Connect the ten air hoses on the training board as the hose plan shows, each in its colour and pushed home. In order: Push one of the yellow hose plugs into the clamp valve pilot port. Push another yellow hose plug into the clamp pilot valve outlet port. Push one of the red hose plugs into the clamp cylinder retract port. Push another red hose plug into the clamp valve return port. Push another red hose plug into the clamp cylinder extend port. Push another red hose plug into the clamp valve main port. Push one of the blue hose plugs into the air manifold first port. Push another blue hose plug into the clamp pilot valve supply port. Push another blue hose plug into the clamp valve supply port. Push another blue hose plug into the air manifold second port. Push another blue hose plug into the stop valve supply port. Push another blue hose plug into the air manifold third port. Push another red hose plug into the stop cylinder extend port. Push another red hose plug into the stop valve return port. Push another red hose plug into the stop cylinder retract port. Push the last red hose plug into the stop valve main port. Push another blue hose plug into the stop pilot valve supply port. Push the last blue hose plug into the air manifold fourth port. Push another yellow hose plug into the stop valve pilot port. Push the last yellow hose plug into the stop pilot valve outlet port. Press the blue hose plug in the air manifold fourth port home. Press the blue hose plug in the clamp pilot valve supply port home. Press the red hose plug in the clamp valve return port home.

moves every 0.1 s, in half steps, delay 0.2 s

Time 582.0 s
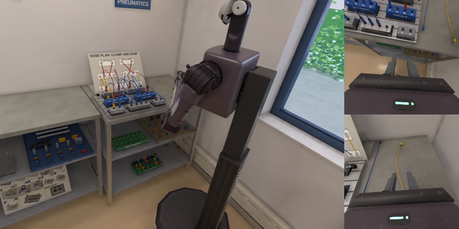C531 R536669665452557566581500559030e635623584 L526655564461582542575501567030e518643472

B439522501
B443521500
B447519500
B452517500
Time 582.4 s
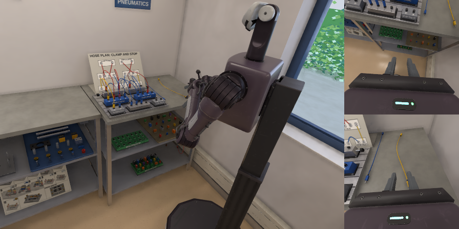C531 R553669641451557566581501559030e652623560 L543655540461582542574501567030e536643447

B458515501
B465512501
B473509500
B481507500
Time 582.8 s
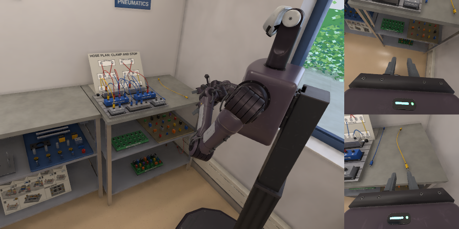C531 R566669623451557566581500559030e665623542 L555655522461582542574501567030e549643429

B489504500
hold
hold
B500500500
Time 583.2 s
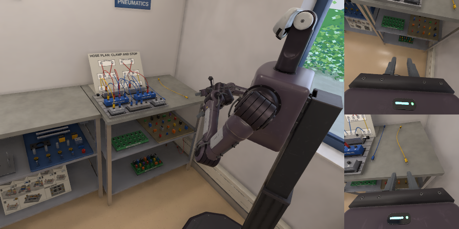C531 R570669617451557566581500559030e671623534 L560655516461582542574501567030e555643421

R502498496 L502500496
R505500493e500508500 L505504493e500506503
R503508494e499516501 L503510494e500514503
R500518497e496522501 L500518497e500520503
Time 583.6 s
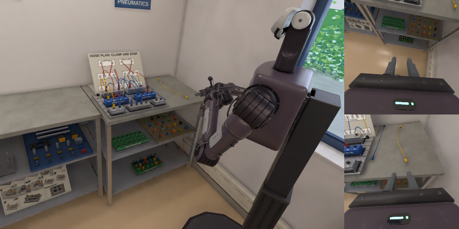C531 R570669618451557566581500559030e671623534 L560656516461582542574501567030e555643421

R499526499e496528501 L499526499e500526503
R499532499e497534503 L499532499e500532503
R500534497e497540503 L500536497e500538503
R502538496e497542500 L502540496e497540503
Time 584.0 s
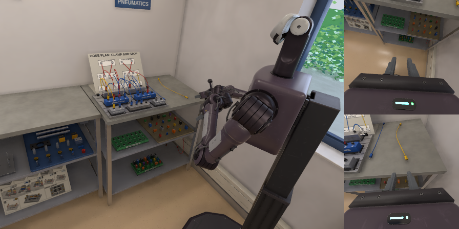C531 R570675617451557566581500559030e671628534 L560661516461582542574501567030e555648421

R502546496e497544500 L502548496e493538501
R501550499e494544500 L500550497e489536502
R501542499e496542501 L499544499e494538503
R500540497e497542503 L500540497e497540503
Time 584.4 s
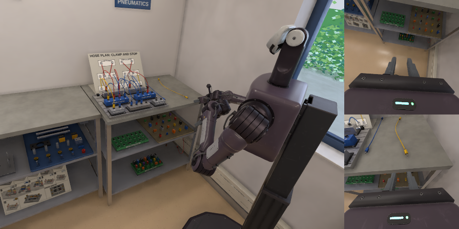C531 R570685617451557566581500559030e671637534 L560671516461582542574501567030e554656421

R500538497e497542503 L502538496e500540503
R500536497e497542500 L500538497e500538503
R500534497e497540500 L501536499e501538504
R500536497e499540501 L500538497e500538503
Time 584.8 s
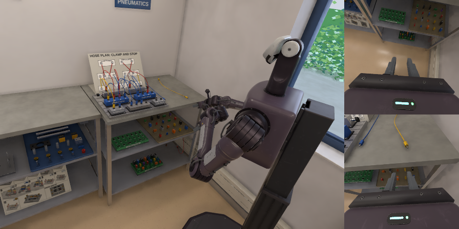C531 R570694618451557566581500559030e671646534 L560680516461582542574501567030e554665420

R501536499e499540501 L500538497e500540503
R501538499e499542501 L500538497e500540503
R502540496e497542500 L500540497e497540503
R502540496e497542500 L500540497e498538504
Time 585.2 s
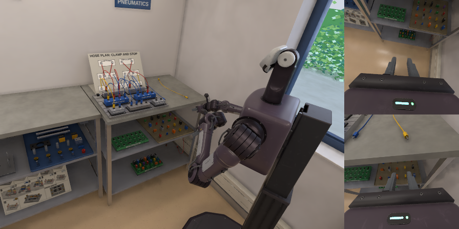C531 R570703618451557566581500559030e671655534 L560689516461582542574501567030e554674421

R500536497e497540500 L500538497e500538503
R501536499e497540503 L501536499e500538503
R501536499e497540503 L501536499e500540503
R500540497e497542500 L500540497e500540503
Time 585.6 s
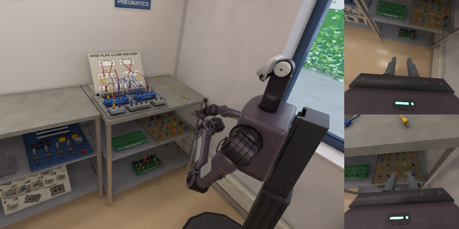C531 R570712617451557566581500559030e671664534 L560698516461582542574501567030e554683421

R500538497e497542500 L500542497e499540501
R500536497e497542500 L500540497e500540503
R500536497e499542501 L500536497e501540504
R500540497e496542501 L500540497e499540501
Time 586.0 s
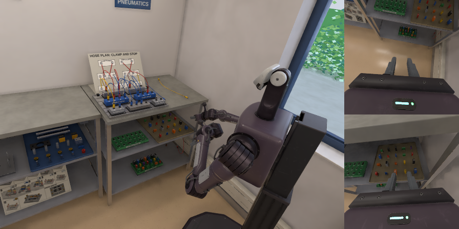C531 R570721617451557566581500559030e671673534 L560707516461582542574501567030e554692421

R501538499e497542500 L501540499e499540501
R501536499e499542501 L500538497e501540504
R500538497e499542501 L500538497e500540503
R500538497e499542501 L501538499e500540503
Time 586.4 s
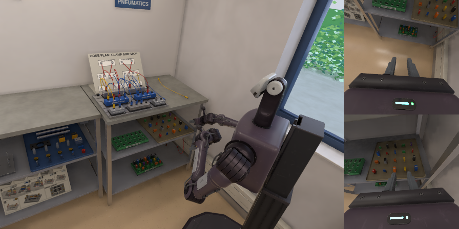C531 R570730617451557566581500559030e671682534 L560716516461582542574501567030e554701421

R501538499e499542501 L500540497e500540503
R501540499e497542500 L500540497e499540501
R500540497e497542500 L500540497e497538503
R500536497e499540501 L501536499e500538503
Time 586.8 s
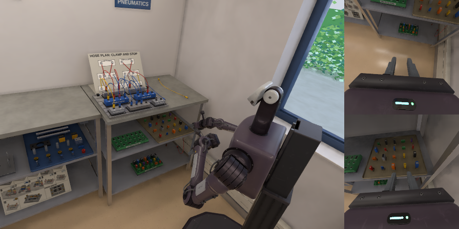C531 R570739617451557566581500559030e671691534 L560725516461582542574501567030e554710421

R501536499e499540501 L501538499e500538503
R501538499e497542500 L500540497e500538503
R500536497e497540500 L499538499e500538503
R499534499e497540503 L499536499e500538503
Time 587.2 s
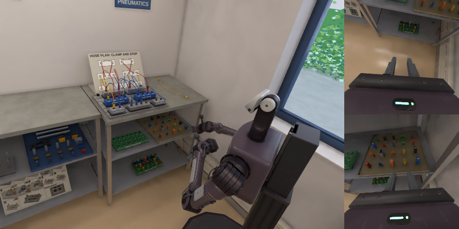C531 R570748617451557566581500559030e671700534 L560734516461582542574501567030e554719421

R500536497e499540501 L501536499e500540503
R501540499e499542501 L501540499e499540501
R501538499e497542500 L500540497e499540501
R501536499e497540500 L500538497e501540501
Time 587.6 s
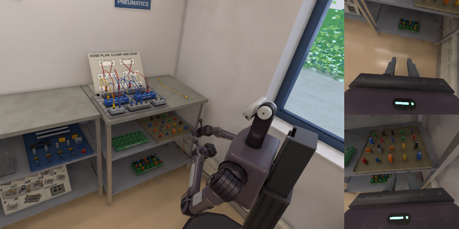C531 R570757617451557566581500559030e671709534 L560743516461582542574501567030e554728421

R500534497e499540501 L500534497e503540503
R500528497e499540501 L501530499e507540505
R500522500e499536501 L501524499e510536505
R501516499e499524501 L500518497e506526503
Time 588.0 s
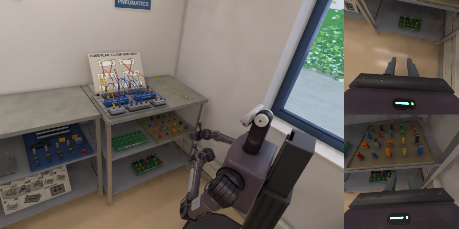C531 R570765617451557566581500559030e671718534 L560751516461582542574501567030e554737421

R500510497 L500512497
R500504497
hold
hold
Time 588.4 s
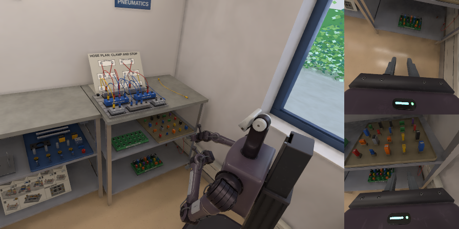C531 R570769617451557566581500559030e671723534 L560755516461582542574501567030e555743421

hold
R500502500e499508501 L500504500e501508504
R500510500e499516501 L500510500e501516504
R501520499e499524501 L500520497e501524501
R500528497e499532501 L500530497e501532501
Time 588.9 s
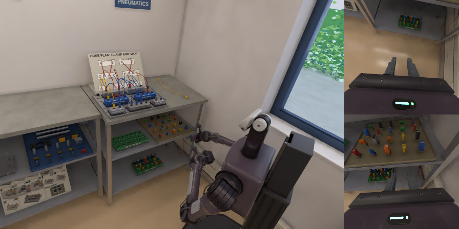C531 R570769617451557566581500559030e671723534 L560756516461582542574501567030e555743421

R500538497e497540500 L501540499e499538501
R500546500e497544500 L500548500e493538501
R501548499e496544498 L499548499e490538498
R500544497e497542500 L500546497e492538500
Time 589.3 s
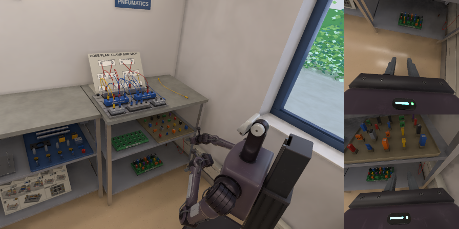C531 R570776617451557566581500559030e671730534 L560762516461582542574501567030e555750421

R500540497e497542500 L501542499e496538501
R501536499e499540501 L501536499e501540501
R501538499e499542501 L500536497e501542501
R501538499e497542500 L500540497e501542501
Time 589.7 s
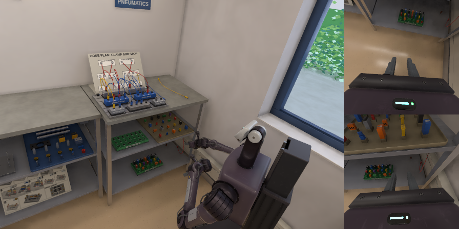C531 R570786617451557566581500559030e671739534 L560773516461582542574501567030e553759421

R500540500e497542500 L499542499e499540501
R499538499e497542500 L500538500e500540503
R500538497e499542501 L501540499e500540503
R501538499e499542501 L501542499e499540501
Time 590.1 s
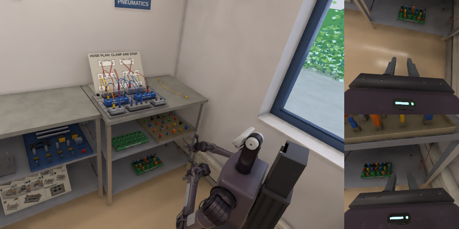C531 R570795617451557566581500559030e671749534 L560782516461582542574501567030e554768421

R501538499e499542501 L499538499e501540501
R499536499e499542501 L499536499e501540501
R500538497e497542500 L501540499e499540501
R501538499e497542500 L501540499e499540501
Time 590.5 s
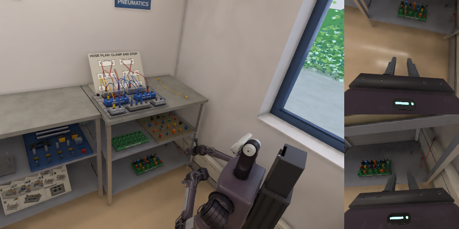C531 R570805617451557566581500559030e671758534 L560791516461582542574501567030e554777421

R500538500e499542501 L500538497e501540501
R500538500e499542501 L500540497e500540500
R501538499e499542501 L500538500e500540503
R501536499e500542500 L500536500e503540503
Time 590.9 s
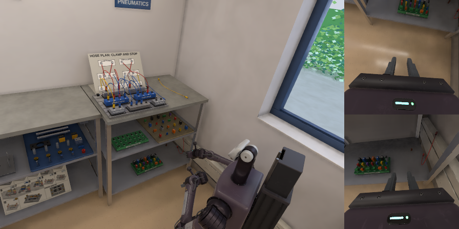C531 R570813617451557566581500559030e671767534 L560800516461582542574501567030e554786421

R500532500e499540501 L500532500e506542503
R499524499e500536503 L501524499e508538503
R500512497 L500514497
R501502499
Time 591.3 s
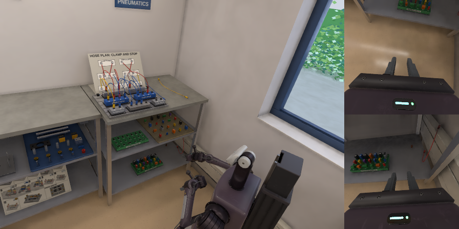C531 R570822617451557566581501559030e671776534 L560808516461582542574501567030e554795421

L500500500
hold
hold
hold
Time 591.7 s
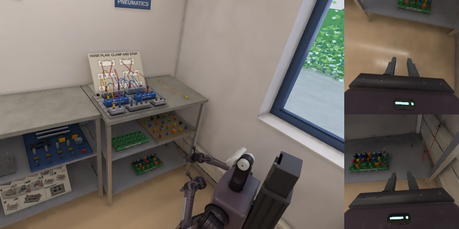C531 R570824617451557566581500559030e671778534 L560810516461582542574501567030e555798421

R506500500503508500496
R511500503503518500500
R517502506504522502500
R520502507506524500506
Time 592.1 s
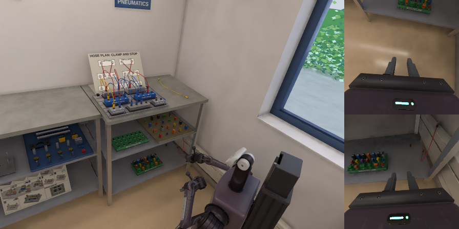C531 R571824618454557569583500555030e671778534 L560810516461582542574501567030e554798421

R524504505506526500500
R527502508507528502500
R528506510507528502500
R529506508506528500500
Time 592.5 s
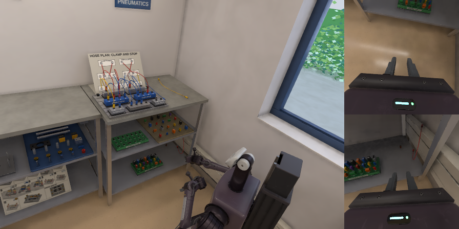C531 R575825619468554578592499539026e670780532 L560810516461582542574501567030e554798421

R529504508506530500500e480512505
R531504510507530502500
R531504507507530502500
R531500507507530499500
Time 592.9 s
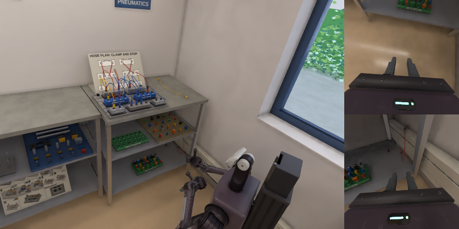C531 R581827622485550585598498518026e667782533 L560810516461582542574501567030e555798421

R528502507506528500500
R525502507506528500500
R524502505506526500500
R521502505506524500500
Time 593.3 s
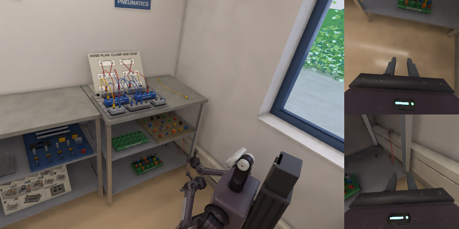C531 R587828623504546589600499496026e662782536 L560810516461582542574501567030e555798421

R515502502506522500500
R511500500503518500500
R506498500503510500500
R503498500
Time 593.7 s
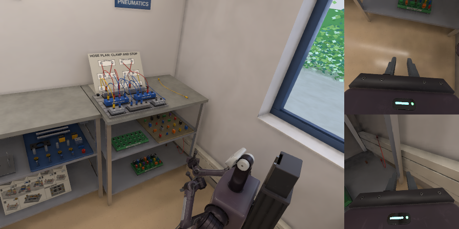C531 R591829625520543588598499478026e654782540 L560810516461582542574501567030e555798421

R500498500500500500500
hold
hold
R500498497 B501500500
